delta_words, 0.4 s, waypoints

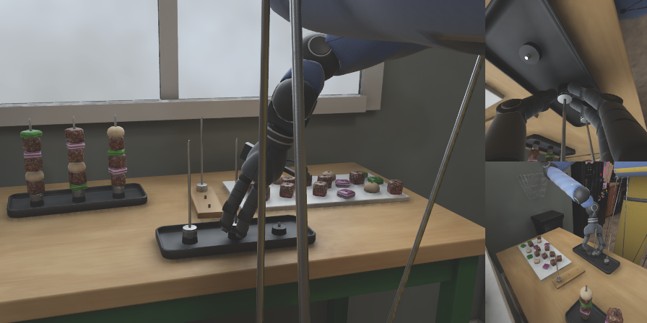R 0 375 938, -35 93 12, -35 -1 -94, 20, tips 0 -27 177, 15 12 179, -15 18 179. Camera 414, 0 26 97, 100 -2 0

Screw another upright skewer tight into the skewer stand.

R left 2 tipaway 1 cw 32 close 20t500526490i500481491m500477491
